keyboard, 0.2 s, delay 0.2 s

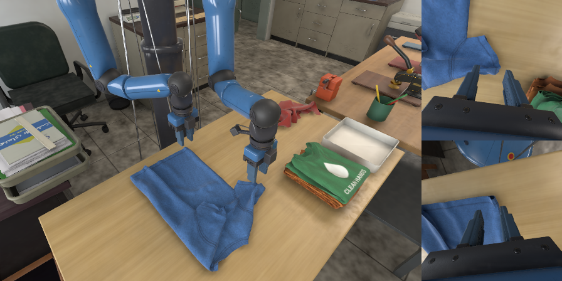R -90 583 662, 0 100 0, 74 0 67, 32. L 150 581 499, 4 100 -4, 75 0 67, 44. Base. Camera 650, 0 66 75, 100 0 0

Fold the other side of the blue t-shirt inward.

R> d2 f20 w1 L> d5 f21 s1 i1 j1
